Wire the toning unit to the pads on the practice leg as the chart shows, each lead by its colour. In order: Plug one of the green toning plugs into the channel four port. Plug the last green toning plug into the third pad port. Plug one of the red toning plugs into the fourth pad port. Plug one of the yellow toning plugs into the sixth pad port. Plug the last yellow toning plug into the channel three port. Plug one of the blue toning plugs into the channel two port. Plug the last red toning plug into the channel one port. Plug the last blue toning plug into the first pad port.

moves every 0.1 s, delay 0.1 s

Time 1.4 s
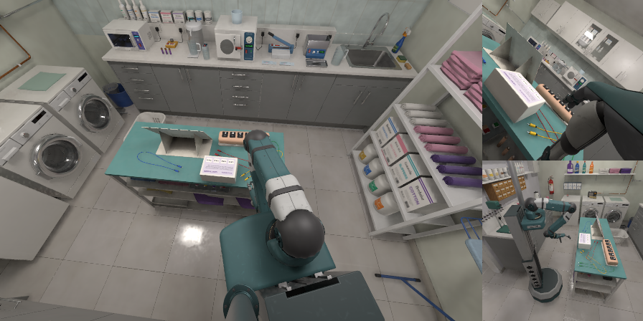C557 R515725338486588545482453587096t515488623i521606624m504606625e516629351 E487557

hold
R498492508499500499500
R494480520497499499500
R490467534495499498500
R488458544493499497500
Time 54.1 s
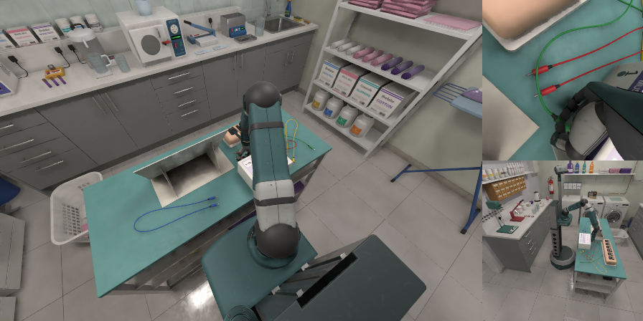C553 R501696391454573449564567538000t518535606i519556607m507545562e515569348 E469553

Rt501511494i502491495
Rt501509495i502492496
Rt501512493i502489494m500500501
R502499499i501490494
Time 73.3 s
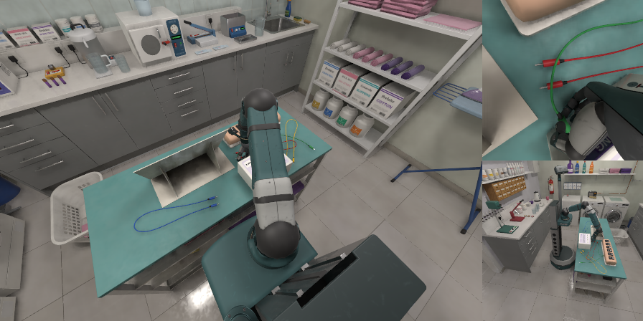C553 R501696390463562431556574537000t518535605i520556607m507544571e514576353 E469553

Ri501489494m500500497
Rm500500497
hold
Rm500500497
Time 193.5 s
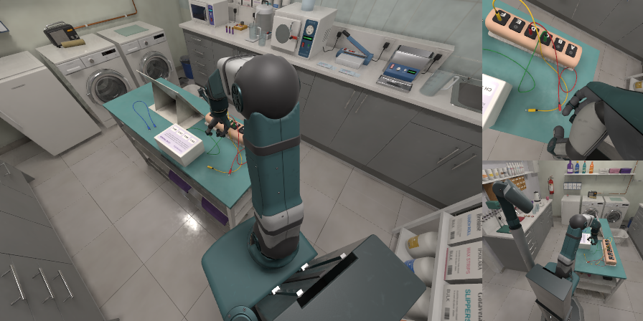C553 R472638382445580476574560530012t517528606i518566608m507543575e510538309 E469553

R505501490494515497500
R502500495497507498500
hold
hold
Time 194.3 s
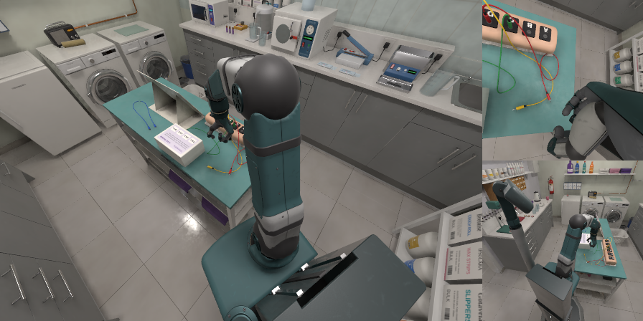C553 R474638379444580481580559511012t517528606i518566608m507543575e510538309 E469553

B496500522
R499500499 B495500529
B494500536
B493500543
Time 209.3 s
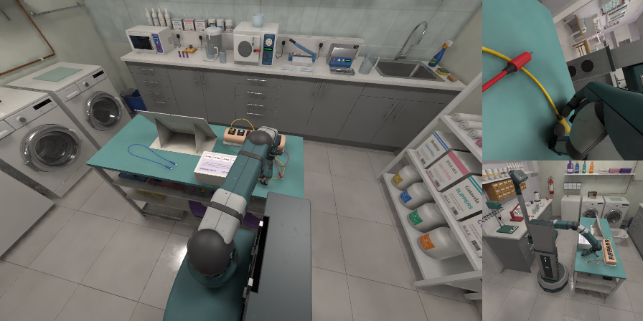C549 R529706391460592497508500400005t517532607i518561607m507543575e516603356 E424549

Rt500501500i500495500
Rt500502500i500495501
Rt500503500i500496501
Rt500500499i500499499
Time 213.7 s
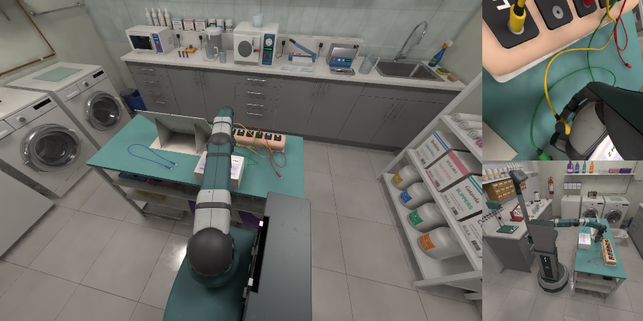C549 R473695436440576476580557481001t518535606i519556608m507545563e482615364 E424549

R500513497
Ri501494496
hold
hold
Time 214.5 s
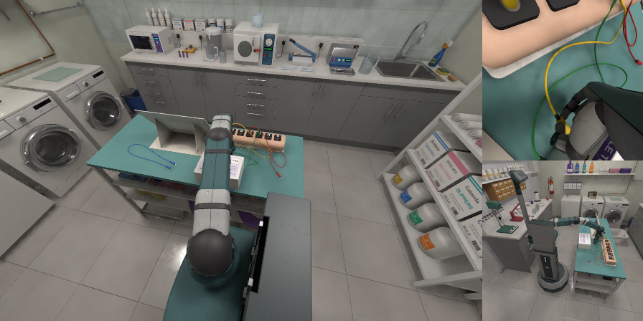C549 R472697433440578483580558484001t518534606i519556608m507545563e481601362 E424549

R497500495t501506498i502493496
R498499498502500500500
Rt500505498i500494496
Ri500494496
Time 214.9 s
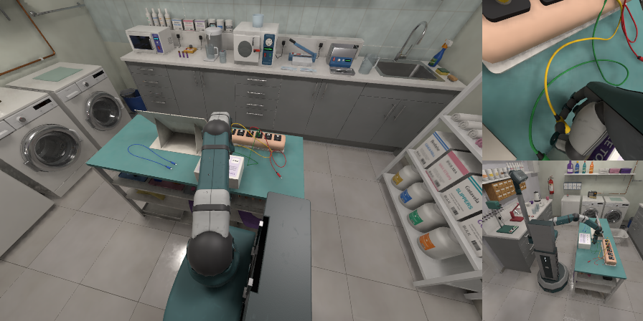C549 R472697432440579487580559487001t518534607i519556608m507545563e481596361 E424549

hold
hold
R500500496499500500500
R499501493498500500500
R499500493498500500500
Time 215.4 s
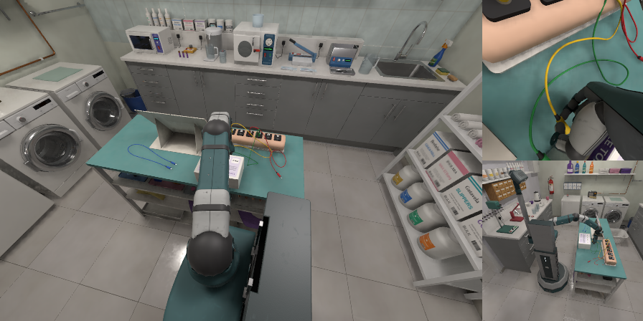C549 R471698430440579486580558486001t518534607i519556608m507545563e481595361 E424549

R499500494
R499500495
R499501496
R499501496
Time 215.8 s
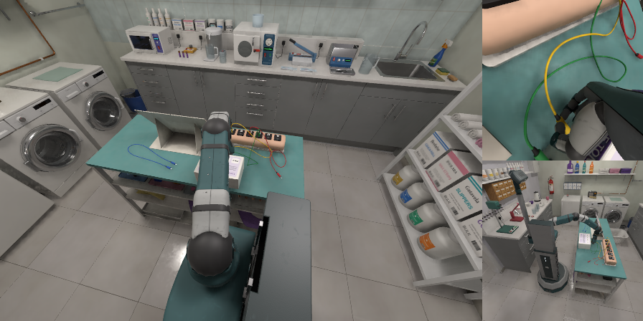C549 R471698429440579485580558486001t518534607i519556608m507545563e481593360 E424549

R499500497
hold
hold
hold
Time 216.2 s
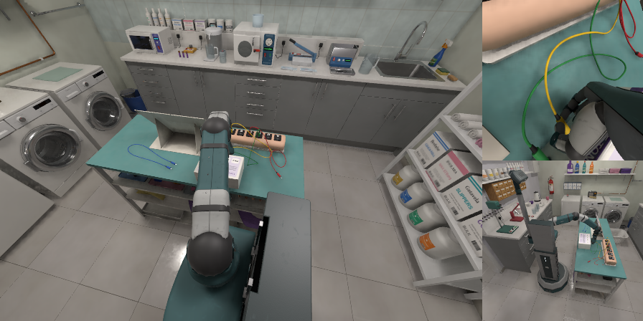C549 R471698428440579485580558486001t518534607i519556608m507545563e481593360 E424549

R500500499498499500500
R500499498495497501500
R499499497495496501500
R499500496
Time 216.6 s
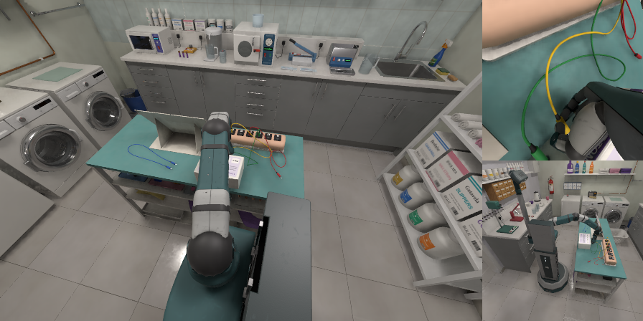C549 R471698427440577479580558485001t518534607i519556607m507545563e481596361 E424549

R499500495499499500500t500507497i501493496
R499500495t500508496i502492495
R499500495t500510495i502491494
R498500494t500511495i502490494
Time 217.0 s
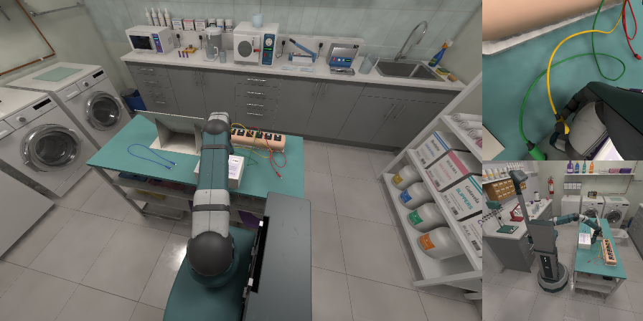C549 R471698425440577478580558486001t519534607i519556607m507545563e480595360 E424549

R498499494t500512494i502489493
R498500493t500513493i502488493
hold
R500499499
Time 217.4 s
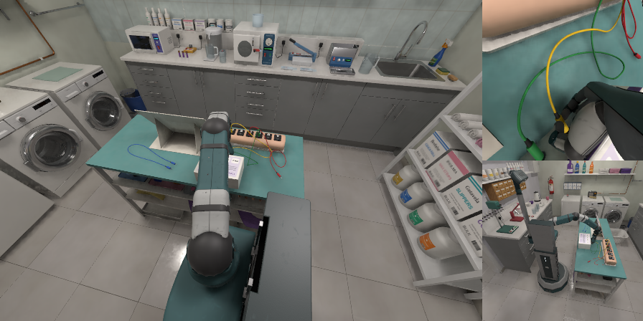C549 R470698424440577478580558486001t520534606i519556607m507545563e480593360 E424549

R500499501
hold
hold
hold
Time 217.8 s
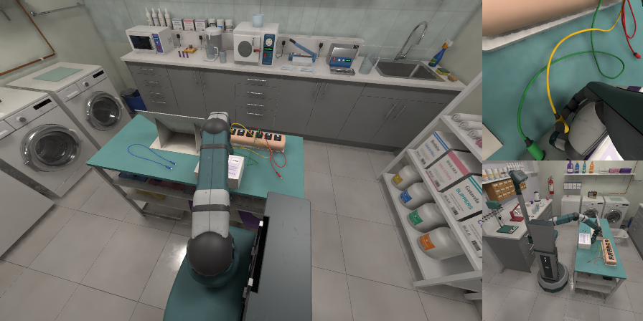C549 R470697425440577478580558486001t519534606i519556608m507545563e480594360 E424549

hold
Rt499511494i503489492
R500500500t498507497i502492495m500500499
R499500499t498505498i502494496
R499500498
Ri501494496
R500500498t498506497i500493496m500500501
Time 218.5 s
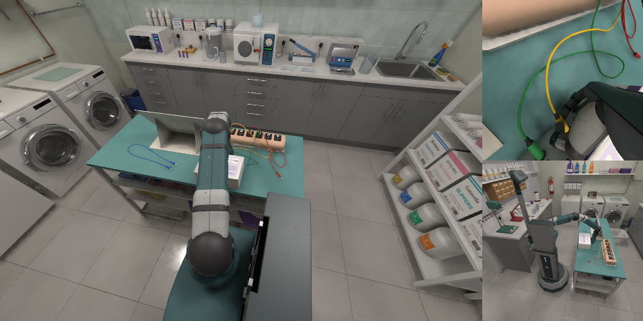C549 R470697424440577478580558486001t519534607i520556608m507545562e480593360 E424549

R500500497t499508496i501492495
Rt499510495i501490494
Rt499511495
Rt500512494i503488493
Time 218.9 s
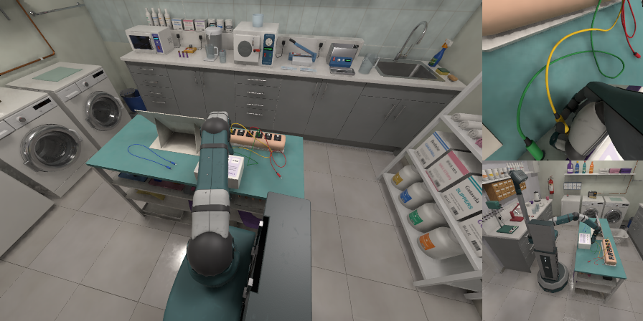C549 R470698424440577478580558486001t518534607i519556607m507545563e480593360 E424549

Rt500513493i503488492
Rt499511494i502489493
R500500499t500505498i501495498
R500501501t500499500i499501500
R501501502t499497500i496504500
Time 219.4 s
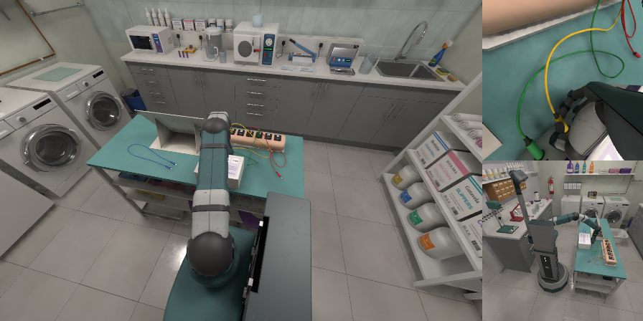C549 R470698424440577478580558485002t519534607i520556608m507545563e480594360 E424549

Rt499495500i498505500
Rt499495501i498507500m500499504
Rt500499500i499505500m500498507
Rm500498507
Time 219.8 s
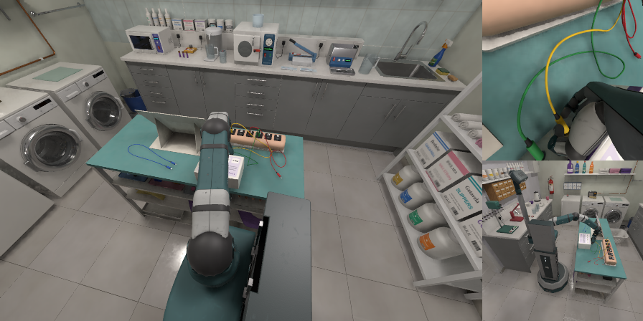C549 R470698425440577478580558486010t518529607i518563608m507544567e480594360 E424549

Rm499500506
R500499501m499500504
R506487503500502500500m500500503
R514470506500503500500m500500502
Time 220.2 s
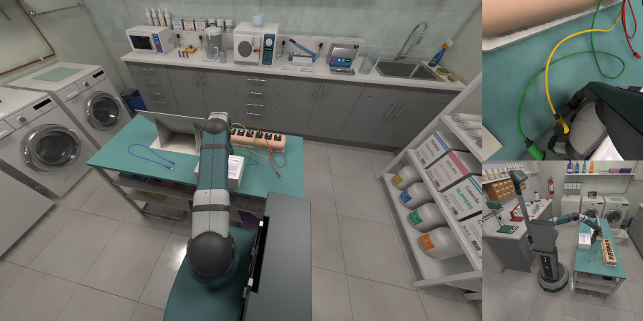C549 R471696425440577478580558485009t518530607i518564608m506543573e481593360 E424549

R517452505
R513442501502500501500
R493449486507490502500
R470466469513477504500
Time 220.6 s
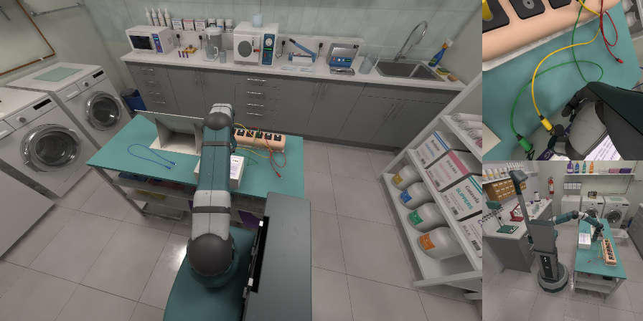C549 R476678426440577481580559486009t518530607i518564608m506543574e483578354 E424549

R454483457516468504500
R450492454517465503500
R448497453517464503500
R447499452517463502500
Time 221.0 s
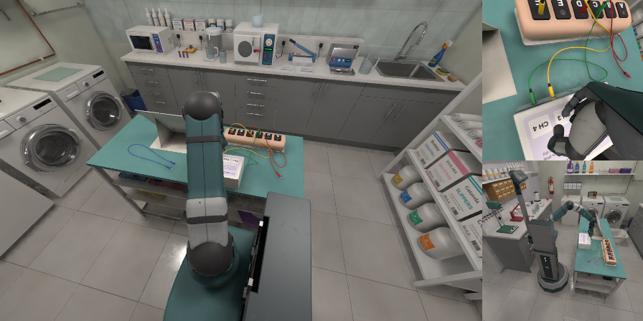C549 R458671409446580473572560535009t518530607i518564608m506543574e474557337 E424549

R447500452518462501500
R447502454518461500500
R447501455518461500500
R445500453519461500500
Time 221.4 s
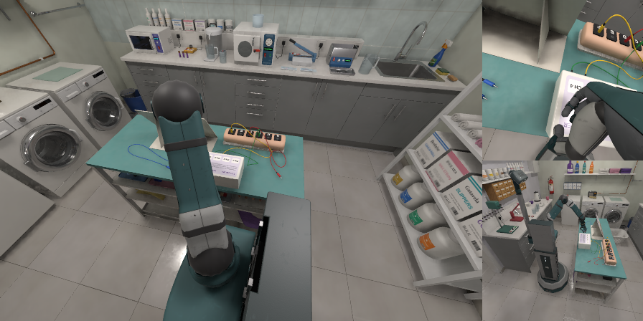C549 R435672388464588469533543584009t518530607i518564608m506543574e467547323 E424549

R444499451519461500500
R443500450519461500500
R445501453519463500500
R450502456518466500500
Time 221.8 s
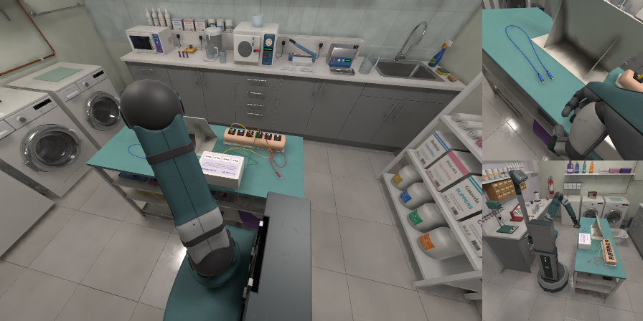C549 R414672369480596480481517597009t518530607i518564608m506543574e460543313 E424549

R459502463515473501500
R468502470512479501500
R480502481507488501500
hold
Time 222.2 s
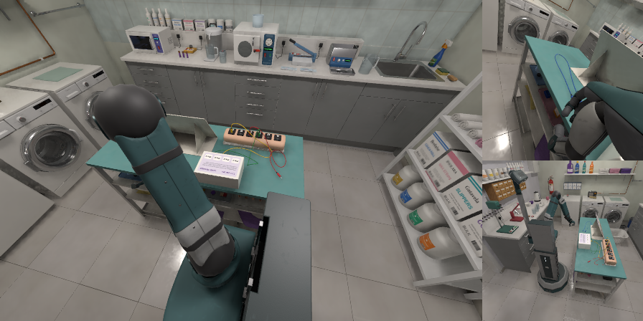C549 R403672358484598491453500588009t518530607i518564608m506543574e455543309 E424549

R496501497
hold
hold
R499500499500500500500
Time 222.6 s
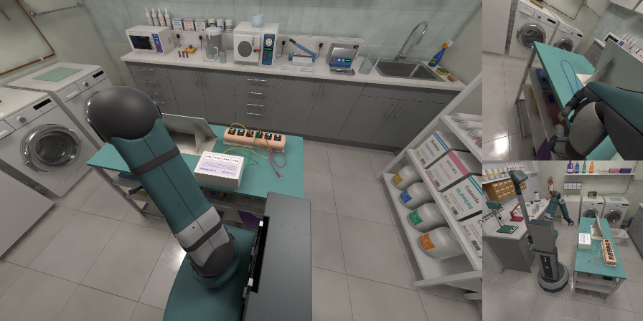C549 R401672357484598491451500587009t518530607i518564608m506543574e454543309 E424549

B501500500
B507500500
B516500500
R499500501 B527500501
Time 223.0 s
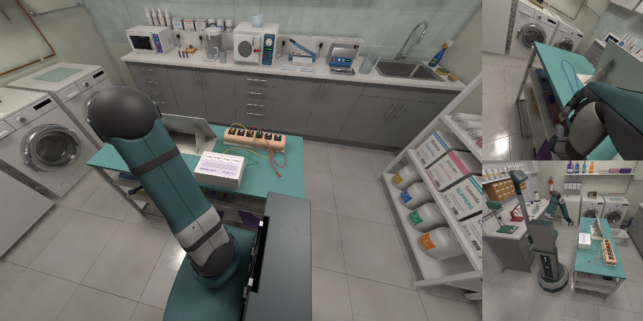C549 R401672357483598491451499587009t518530607i518564608m506543574e452543309 E424549

B537500501
B546500501
B553500501
B559500502
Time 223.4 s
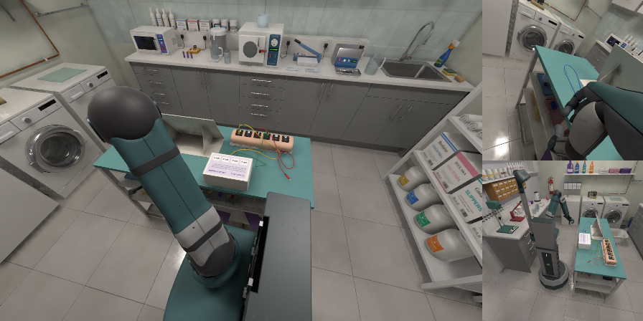C549 R401672357484598491451500587009t518530607i518564608m506543574e454543309 E424549

B565500502
B569500502
B572500502
B573500503
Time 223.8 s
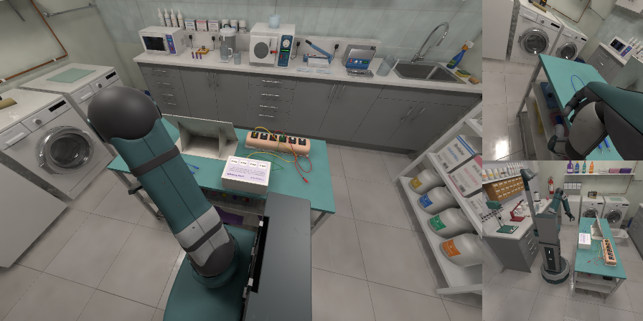C549 R401672357484598491451500587009t518530607i518564608m506543574e451543310 E424549

B573500503
B571500502
B567500502
B562500502
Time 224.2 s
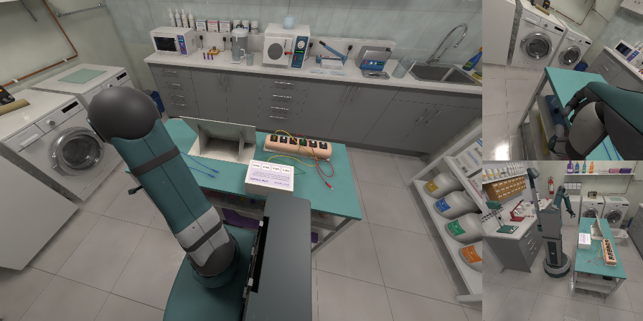C549 R401672357484598491451500587009t518530607i518564608m506543574e452543309 E424549

B557500502
B550500502
B541500501
B532500501
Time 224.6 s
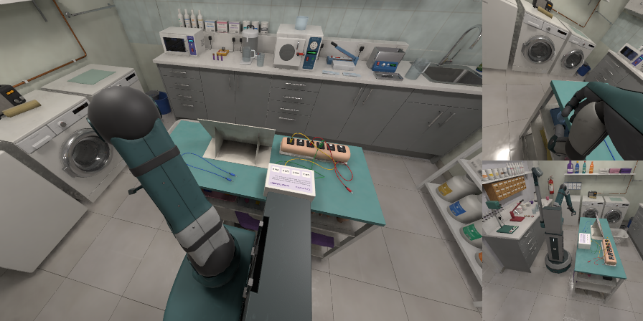C549 R402673357484598491451500587009t518530607i518564608m506543574e455543308 E424549

B522500500
B512500500
B504500498
B500500492
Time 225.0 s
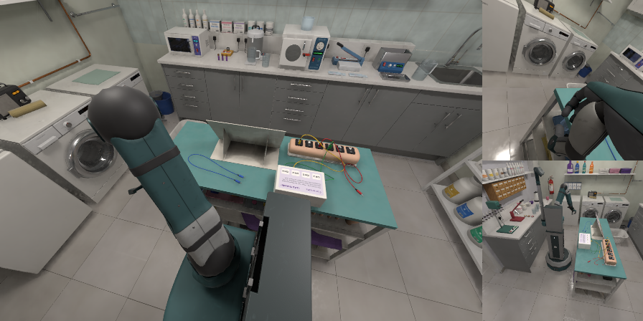C549 R401672357484598491451500587009t518530607i518564608m506543574e455543309 E424549

B499500483
B500500473
B500500464
B500500456
